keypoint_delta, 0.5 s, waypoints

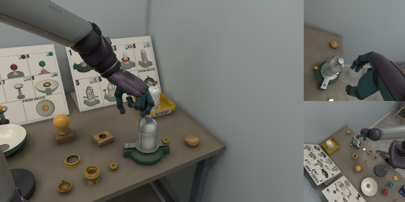R -33 354 547, 1 100 0, 100 -1 -2, 43, tips 15 18 124, 24 75 125, 7 75 125, -10 40 66, -21 39 59. Camera 558, 3 50 86, 100 -6 0

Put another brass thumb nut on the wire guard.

R458501479507499539490500462t500499500i500501500m500501500r500500500l500500500
